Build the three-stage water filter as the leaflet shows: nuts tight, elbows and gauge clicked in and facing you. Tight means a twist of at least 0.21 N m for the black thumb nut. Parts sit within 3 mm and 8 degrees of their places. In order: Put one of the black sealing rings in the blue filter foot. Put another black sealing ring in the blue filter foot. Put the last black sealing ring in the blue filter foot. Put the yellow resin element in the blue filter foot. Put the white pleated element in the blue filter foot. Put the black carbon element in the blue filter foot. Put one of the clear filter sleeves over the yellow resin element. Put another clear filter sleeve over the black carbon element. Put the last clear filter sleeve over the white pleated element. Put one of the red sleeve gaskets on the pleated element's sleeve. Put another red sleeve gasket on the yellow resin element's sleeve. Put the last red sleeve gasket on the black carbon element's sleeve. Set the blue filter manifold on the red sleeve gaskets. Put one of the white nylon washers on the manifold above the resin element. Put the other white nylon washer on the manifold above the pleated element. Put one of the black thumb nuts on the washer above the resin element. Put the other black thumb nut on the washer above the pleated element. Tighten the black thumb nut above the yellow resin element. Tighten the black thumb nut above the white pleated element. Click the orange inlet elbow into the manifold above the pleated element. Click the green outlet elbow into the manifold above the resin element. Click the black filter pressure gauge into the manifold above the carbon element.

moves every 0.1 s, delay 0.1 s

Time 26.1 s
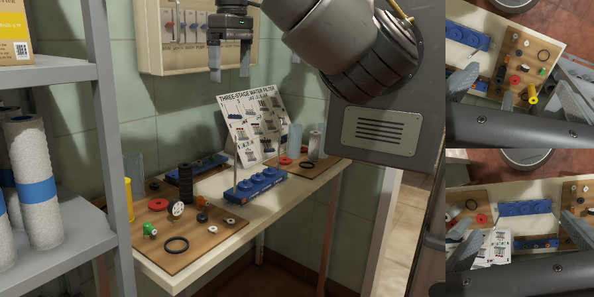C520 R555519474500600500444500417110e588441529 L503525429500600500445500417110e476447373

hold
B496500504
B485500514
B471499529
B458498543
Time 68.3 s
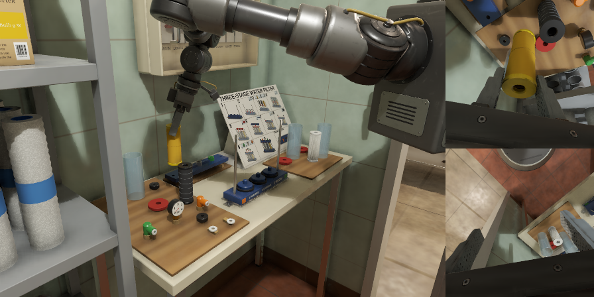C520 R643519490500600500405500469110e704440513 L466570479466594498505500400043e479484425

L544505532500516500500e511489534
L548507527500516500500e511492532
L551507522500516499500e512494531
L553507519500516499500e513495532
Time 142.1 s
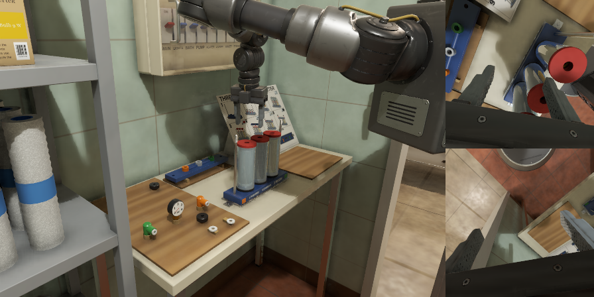C520 R644519491500600500405500469110e704441513 L519575510507599514588500453070e485487448

L465535497510506495500
L467539487510505495500
L469541482510505494500
L470540482510505494500
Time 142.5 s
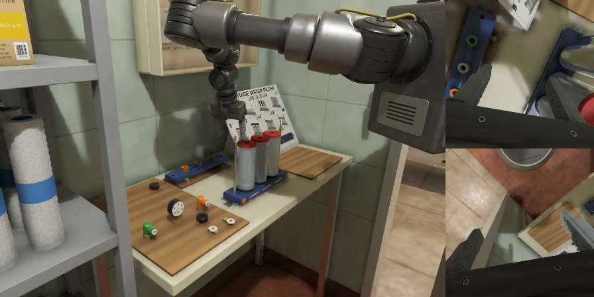C520 R643519490500600500405500469110e704441513 L505589509516595526584500446078e478500434

L469539483510506494500
L466536490510506494500
L461531501509506493500
L459522516509505493500
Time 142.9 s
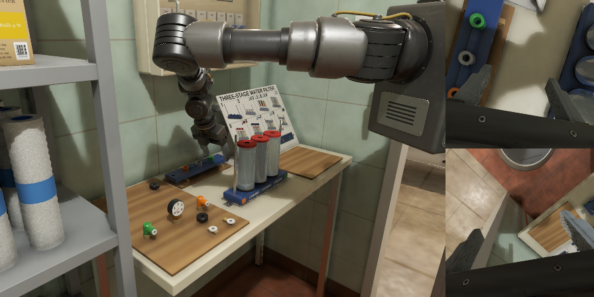C520 R643519490500600500405500469110e704441513 L492604504527589536580500439078e475510425

L462513528509505494500
L470505530507504495500
L479501524505503496500
L489500514503502498500
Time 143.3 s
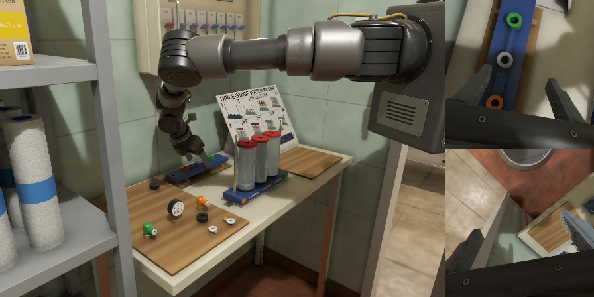C520 R643519491500600500405500469110e704440513 L477609514538582543575500434078e478517436

L496500506
hold
hold
hold
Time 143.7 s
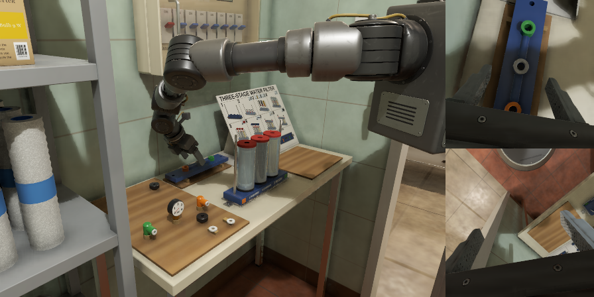C520 R643519490500600500405500469110e704440513 L475609516539581544574500433078e479517438

hold
hold
L504508504
L508517509
L510521511
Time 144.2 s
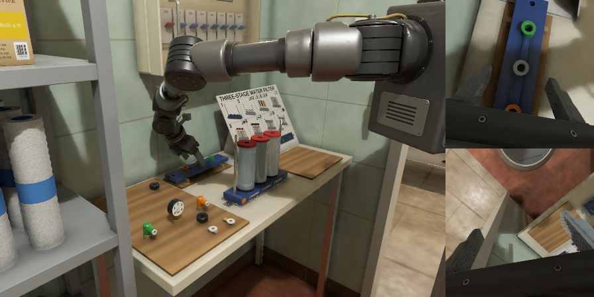C520 R643519490500600500405500469110e704441513 L477612518539581543574500433078e480520440

L508518511
L505510506
L502503502
hold
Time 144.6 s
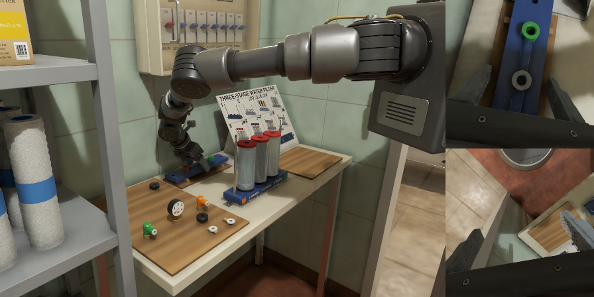C520 R643519491500600500405500469110e704440513 L479617521539581543574500433078e482523443

L500500499500500500468
hold
hold
hold
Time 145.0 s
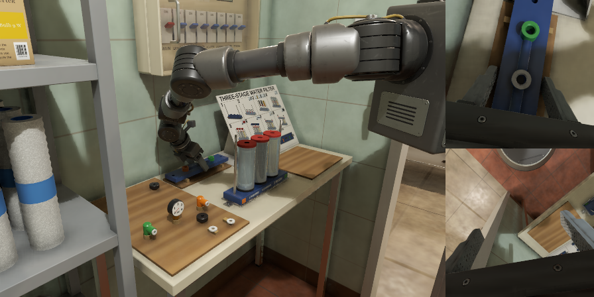C520 R643519490500600500405500469110e704441513 L479617521539581544574500433058e482523443

hold
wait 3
L501491499
L502482497
L507480486
